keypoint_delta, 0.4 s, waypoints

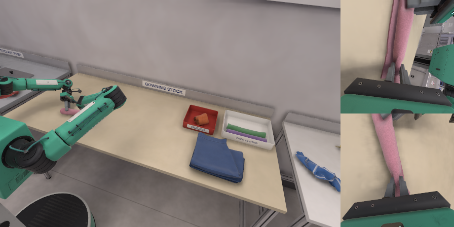R -547 871 1048, -20 84 51, 12 -50 86, 12. L -713 870 1074, 21 59 -78, -4 -79 -61, 14. Base. Camera 901, 4 62 78, 100 -7 0

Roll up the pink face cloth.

R500500500501498504500502496 L506486494483469473492530519 B500500500
